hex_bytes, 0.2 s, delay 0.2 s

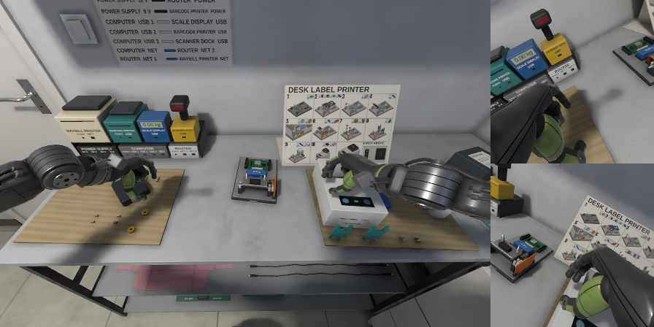R 230 408 358, -26 94 23, -8 -26 96, 29, tips 15 25 125, 23 69 125, 6 69 125, -10 40 66, -22 39 59. L -270 441 367, 28 96 0, -6 2 -100, 39, tips 15 -10 115, 15 -84 116, 7 -44 74, -10 -40 66, -21 -39 60. Base. Head 0 43. Camera 1380, 0 69 73, 100 0 0

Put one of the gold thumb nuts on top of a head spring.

800800800800800800B1A80080080080080080080080080080080080080080080073F84392A81D6F07BC96E800800800800800800800800800800800800800800800800800800800800
